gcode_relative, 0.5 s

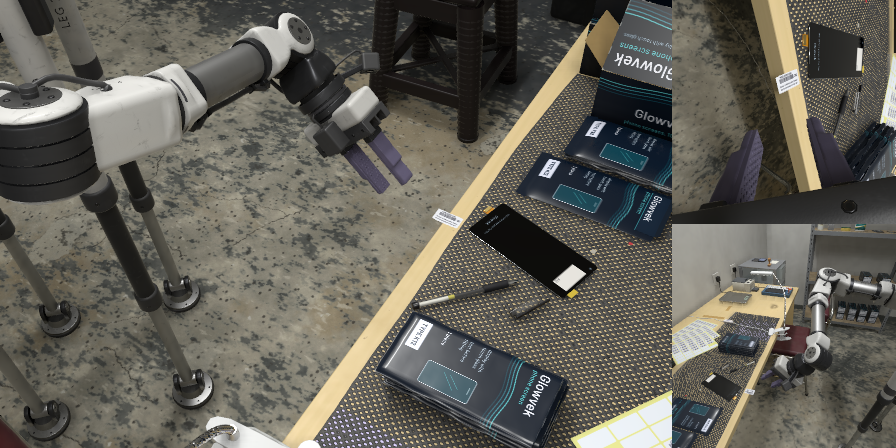R 357 601 813, 49 49 -72, 50 51 70, 39. Camera 1020 449 1492, -66 7 -75, 19 98 -8

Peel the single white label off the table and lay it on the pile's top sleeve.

G91 G1 X-0.8 Y5.3 Z-7.3 A1.5 B-1.1 C-0.7 S39.5
